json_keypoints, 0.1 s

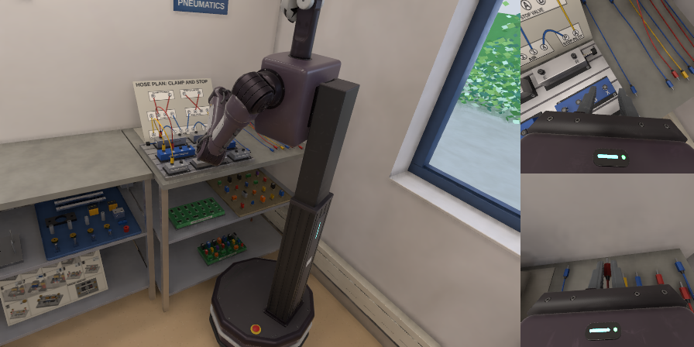R 653 -522 937, 79 -23 -56, -34 -94 -8, 13. L 424 -163 981, 34 -46 -82, -81 -58 -1, 40. Base. Camera -458 1032 1612, 43 -75 -51, -82 -56 14
{"right": {"points": [557.5, -494.2, 1004.0, 658.2, -506.9, 937.9, 647.2, -537.5, 935.1]}, "left": {"points": [383.3, -107.2, 1079.9, 399.2, -180.1, 981.2, 448.1, -145.2, 981.6]}, "base": [0.0, 0.0, 0.000]}

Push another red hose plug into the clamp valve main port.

{"right": {"points": [547.0, -501.7, 1043.3, 649.2, -512.5, 980.5, 642.8, -531.0, 976.5]}, "left": {"points": [383.4, -107.1, 1080.1, 399.4, -180.1, 981.5, 448.2, -145.2, 981.8]}}
